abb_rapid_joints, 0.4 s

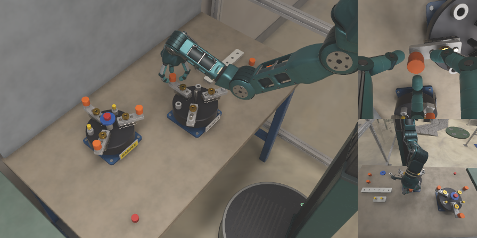R joints 1 36 74 -29 -82 -135, 615 -66 159, 1 0 -100, -64 76 0, 46, tips 0 -31 152, 27 16 153, -27 16 152. Torso joints 773. Camera 120 824 1221, 28 -53 -80, -88 -48 1
MoveAbsJ [1.5,36.3,73.7,-28.9,-81.7,-134.6], vmax, fine, tool0;
g_MoveTo 46.3;
Set_thumb [0.0,-31.2,152.0];
Set_index [27.4,15.8,152.6];
Set_middle [-27.3,15.8,151.9];
Set_torso [773.1];

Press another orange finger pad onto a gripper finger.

MoveAbsJ [2.1,38.2,79.6,-28.8,-88.9,-138.8], vmax, fine, tool0;
Set_thumb [0.0,-30.9,152.1];
Set_index [27.2,15.8,152.6];
Set_middle [-27.3,15.8,152.9];
